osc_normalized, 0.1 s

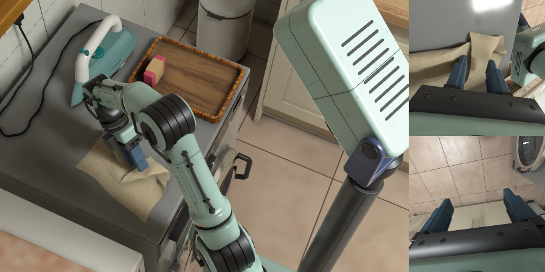R 295 -105 266, 0 0 -100, 0 100 0, 94. L 97 477 36, -19 -50 -85, -28 -80 53, 37. Camera -514 88 1354, 49 17 -85, 41 -91 5

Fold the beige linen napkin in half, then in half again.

[0.000, 0.000, 0.000, 0.000, 0.000, 0.000, -1.00, -0.004, 0.000, -0.002, 0.000, 0.000, 0.000, 0.21]
